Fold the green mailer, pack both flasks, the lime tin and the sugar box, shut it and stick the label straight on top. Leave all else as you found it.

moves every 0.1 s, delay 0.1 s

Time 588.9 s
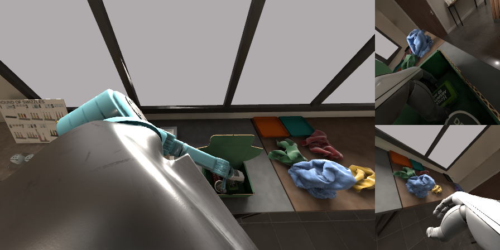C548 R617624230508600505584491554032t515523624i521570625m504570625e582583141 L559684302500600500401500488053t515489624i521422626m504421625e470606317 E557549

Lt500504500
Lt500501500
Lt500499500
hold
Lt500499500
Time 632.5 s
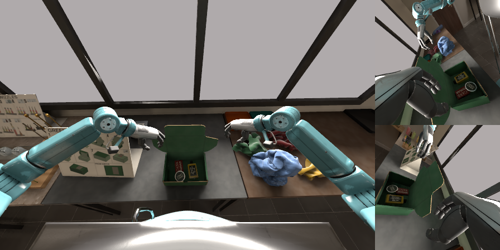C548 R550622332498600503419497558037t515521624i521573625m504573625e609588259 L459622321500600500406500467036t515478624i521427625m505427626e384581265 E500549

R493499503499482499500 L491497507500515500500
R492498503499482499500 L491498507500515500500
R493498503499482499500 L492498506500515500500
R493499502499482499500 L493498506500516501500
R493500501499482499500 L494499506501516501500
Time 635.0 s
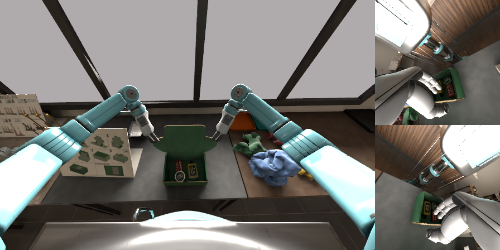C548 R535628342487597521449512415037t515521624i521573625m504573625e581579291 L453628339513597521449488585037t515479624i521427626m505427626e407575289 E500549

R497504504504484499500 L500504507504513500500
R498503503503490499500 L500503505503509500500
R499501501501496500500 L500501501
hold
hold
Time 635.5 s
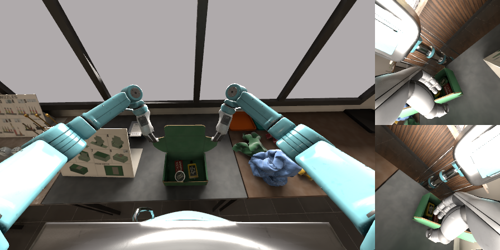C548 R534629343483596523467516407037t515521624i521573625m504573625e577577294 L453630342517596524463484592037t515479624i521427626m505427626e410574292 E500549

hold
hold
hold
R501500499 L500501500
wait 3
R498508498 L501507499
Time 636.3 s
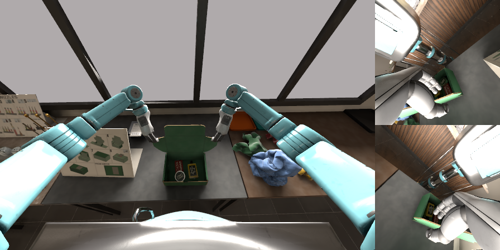C548 R534629343483596523466516407037t515521624i521573625m504573625e577577294 L453630341516596524463484591037t515479624i521427626m505427626e410574292 E500549

R497517497 L503514498
R496521497 L504518498
R496520498 L504518498
R496520498 L504518498
R496517499 L504517498
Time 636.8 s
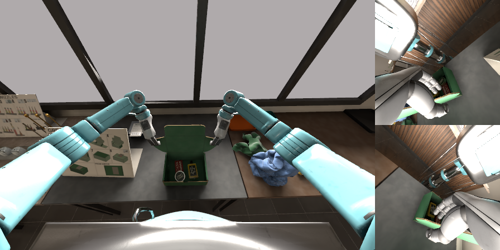C548 R532638342483596523466516407037t515521624i521573625m504573625e574580293 L455638340516596523463484591037t515479624i521427626m505427626e413578291 E500549

R497510500 L502511498
R499504500
hold
L500500500
Rt500503500i500498500m500498500 Lt500498501i500504500m500504500
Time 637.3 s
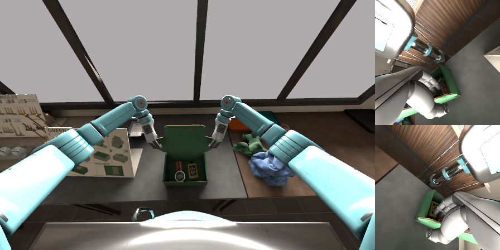C548 R531642342483596523466516407037t515521624i521573625m504573625e573581292 L456641340517596524463484591037t515479624i521427626m505427626e414579290 E500549

Rt500505500i500496500m500495500 Lt500496501i500506500m500506500
Li500506500
Rt500504500i500496500m500495500 Lt500494500i500506500m500506500
Rt500504500i500496500m500495500 Lt500494500i500506500m500506500
Ri500496500m500495500 Lt500494500i500506500m499506500
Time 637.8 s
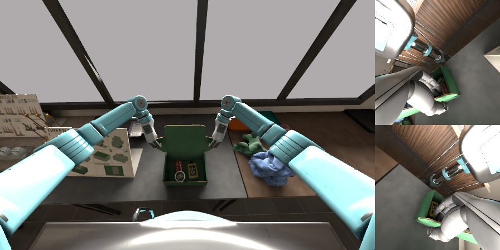C548 R531642342483596523466516407027t515526624i521568625m504567625e573581292 L456641340517596524463484591024t516474625i521435626m505434626e414579290 E500549

Rt500503500i500496500m500495500 Lt500494500i500506500m499506500
Rt500504500i500496500m500495500 Lt500494500i500506500m500506500
Ri500496500m500495500 Lt499494499i500506499m500506499
Rt500504500i500496500m500495500 Lt499494499i500507499m500506499
Rt500504500i500496500m500495500 Lt500494500i500506500m500506500
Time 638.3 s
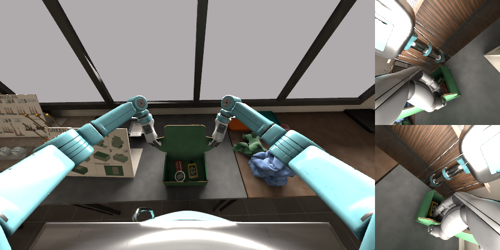C548 R531642342483596523466516407015t515531624i521562625m504560625e573581292 L456641340517596524463484591007t515465625i521444625m504443626e414579290 E500549

Rt500504500i500496500m500495500 Lt500500499m500501500
Rt500504500i500496500m500495500 Lt500496498i500501499m500502498
Rt500499500i500496500m500499500 Lt501488496i500505497m501504497
Rt500499500i500495500 Lt502481493i499508495m501507496
Ri500495500m500500499 Lt502481493i499509495
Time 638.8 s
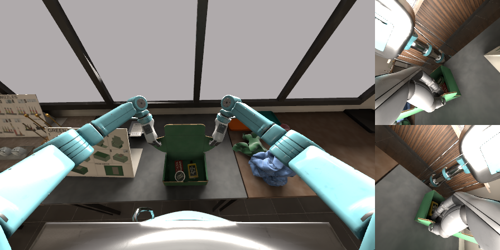C548 R531642342483596523466516407008t515533625i521556625m504556626e573581292 L456641340517596523463484592001t515462624i521449624m504444625e414579290 E500549

Ri500495500 Lm500508496
Rt500505499i500498499m500498499 Li500510496
Rt501512496i499495497m500495498
Rt502519493i499492495m500493497
Rt502518493i499492496m500492496
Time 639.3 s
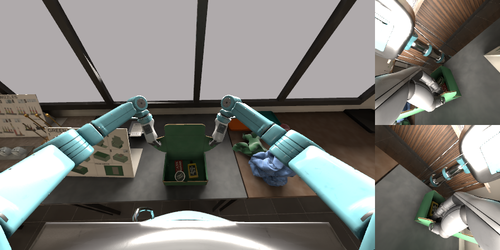C548 R531642342483596523466516407001t515537623i521550624m504555625e573581292 L456641340517596523463484592000t515461624i522449624m504444625e414579290 E500549

Rt502516494m501492496
Rt502515495m501492496
R500500500500501500500 L500500500500499500500
R500499499500505499500 L501500499500495501500
R499499497499509499500 L501500497499491501500
R498499496498511499500 L501499496498489501500e492500496
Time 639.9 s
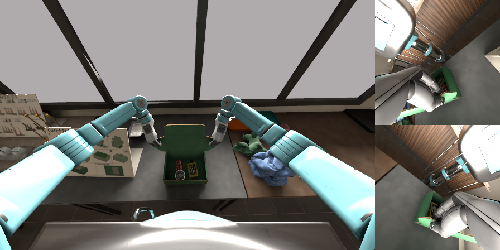C548 R531642341484596523464516408000t515537623i521550623m504555625e573581292 L456641340515596524461484591000t515462624i522449624m504444625e413579290 E500549

R498498496498511499500 L501499496498489501500
R498499496499511499500 L501499497499489501500i498508496m501508496
R498500496499511499500 L502500496499489501500
R498500495498511499500 L502500495498489501500
R498500495498511500500 L502500495497489501500
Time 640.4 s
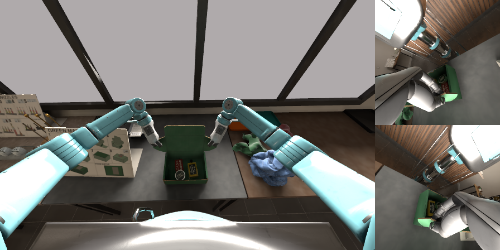C548 R530642339491597523446514417000t515537624i521549623m504555625e577585289 L456641337508597523442486581000t515462624i520450624m505444625e409581287 E500549

R497500495498511500500t502516494m500491496 L503500496498489500500
R497499496498511500500 L504500496498489500500
R496499496498511500500 L504499496498489500500
R496499496498511500500 L504499496497489500500
R496499496497511500500 L504500496497489499500
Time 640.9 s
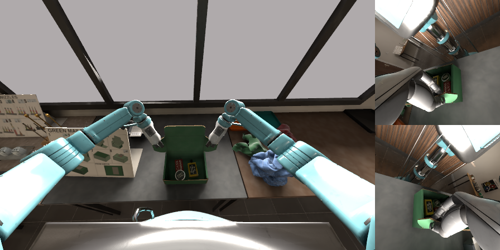C548 R529642337495598520432512428000t515537623i521549623m504554625e579587286 L457641335504598520429488569000t515462624i520450624m505445625e407582285 E500549

R496499496497511501500 L505500496498489499500
R496499496498511501500 L505500496498489499500
R496498496499511501500 L506499496498490499500
R496499496498511501500e507503495 L505499496498490499500
R496499497498511501500 L505500497499489499500t503483493i500507497
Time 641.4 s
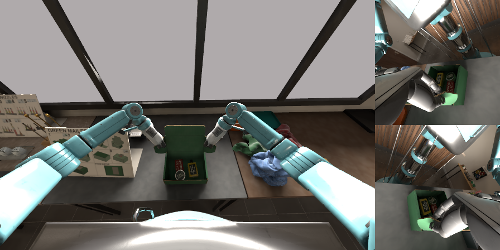C548 R527641334499599517417508444000t515537623i521549623m504553625e582590283 L460641333501599516416492553000t515461624i520449624m505446624e404584281 E500549

R495500497498511501500 L505500497498489499500
R495500497499510502500 L505499497498490498500
R497500498499506501500 L503499498499494499500
hold
hold
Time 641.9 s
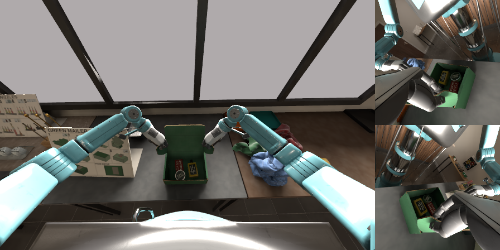C548 R526641333499599514410505457000t515537623i521549623m504553625e584591280 L462641332501599514408495539000t516461623i520449624m505446624e402586279 E500549

hold
R497500498500504501500 L503499499500495499500
R495499497499509501500 L505499498499491499500
R494500497499511501500 L505499497499489498500
R494500498499511502500 L505499498499489498500
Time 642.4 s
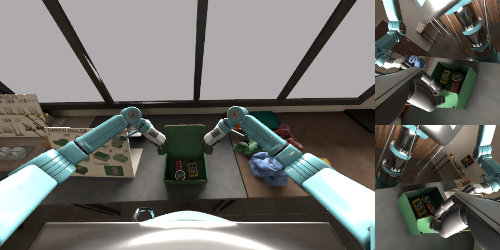C548 R524641332500599513406504465000t515537623i521550623m504552624e584592279 L463641331500599513405496532000t516461623i520448624m505446624e401587277 E500549

R494500498499511502500 L506500498499490498500e495501495
R494500498500510502500 L506500499500490498500
R494500499500510502500 L505500499500489499500
R494500499500511501500 L505500499500489499500
R494500500500511501500t500515495i499492497 L505500499500490499500
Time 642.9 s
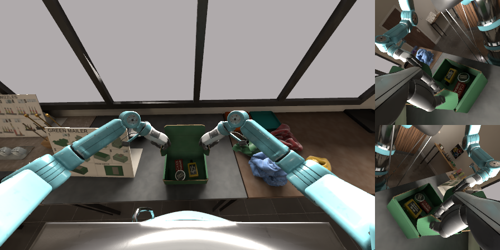C548 R522641332499599512402501482000t516537623i521550623m504552624e585595276 L465641331501599512401499514000t516461623i520448624m505446624e399588275 E500549

R494500500500510501500 L505500500500490499500
R495500500500510500500 L506500500500489500500
R495501500500511500500 L506499500500489500500
R495501500500511500500 L505499500500489500500
R495501500500511500500 L504500500500489500500
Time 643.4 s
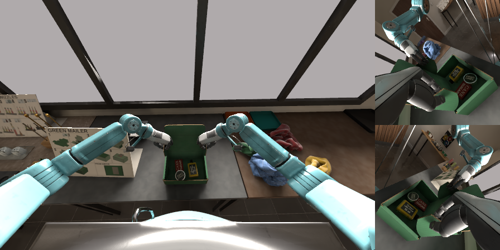C548 R519641331501599512400500502000t515538624i520550624m504551624e586597272 L468641330499599512400500495000t516460623i520448624m505447624e398589272 E500549

R495501500500510499500i500491496m501496498 L505500500500489501500
R496500501500510499500 L505500500500490501500
R497500501 L504499501500494500500
R499500500500502500500
hold
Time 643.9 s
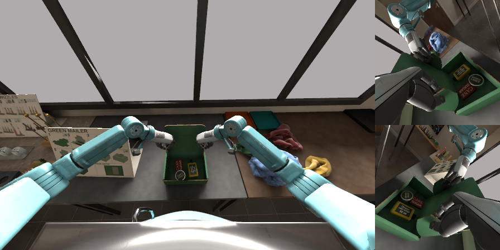C548 R517641332504599511402501519000t515537624i521550624m505551624e585599270 L470641331496599511403499477000t516460623i520448624m505447624e399591271 E500549

hold
R500502495504500500500 L500502495504500500500
R500504490508500500500 L500503490508500500500
R500505488510500500500 L500504487510500501500
R499506489510500500500 L500505489510500500500
